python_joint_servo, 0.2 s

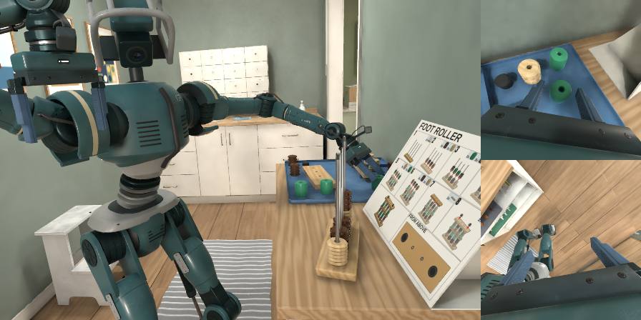R joints 17 120 20 122 -45 102 -142, 259 -326 345, 0 0 -100, 0 -100 0, 110. L joints 73 80 -91 82 -83 25 -10, 558 522 58, 72 -8 -68, -11 -99 0, 60. Torso joints 402. Base. Camera 807 -593 408, -57 78 -25, 81 58 -7
right.servo_j([0.290, 2.091, 0.345, 2.134, -0.778, 1.782, -2.474])
right.gripper.move(0.110)
left.servo_j([1.274, 1.389, -1.596, 1.426, -1.444, 0.436, -0.171])
left.gripper.move(0.060)
torso.move(0.402)
base.move(0.000, 0.000, 0.000)

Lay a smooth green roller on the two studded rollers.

right.servo_j([0.290, 2.092, 0.345, 2.133, -0.777, 1.783, -2.474])
left.servo_j([1.250, 1.361, -1.608, 1.392, -1.420, 0.401, -0.194])
